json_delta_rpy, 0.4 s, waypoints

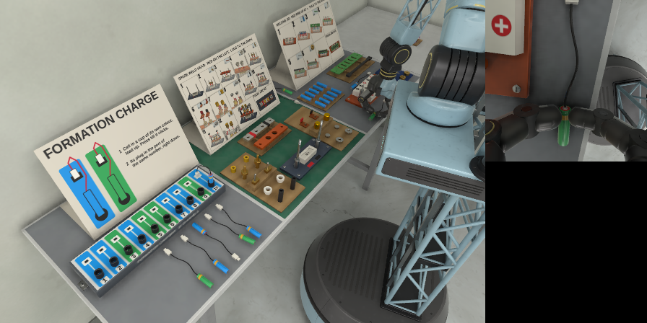R 199 -354 10, 0 0 -100, -97 23 0, 6, tips 0 -17 158, 30 107 170, 0 13 160, -30 111 168. Base. Camera 245 956 915, 27 -66 -70, -92 -38 1

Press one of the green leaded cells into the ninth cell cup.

{"arm": {"position": {"x": -0.8, "y": 0.5, "z": 16.6}, "grip": 0.00, "thumb": {"thumb_x": 0.0, "thumb_y": 2.9, "thumb_z": -1.2}, "index": {"index_x": 0.0, "index_y": -2.2, "index_z": 1.2}, "middle": {"middle_x": 0.0, "middle_y": -4.8, "middle_z": -2.3}, "ring": {"ring_x": 0.0, "ring_y": 0.6, "ring_z": -0.4}}}
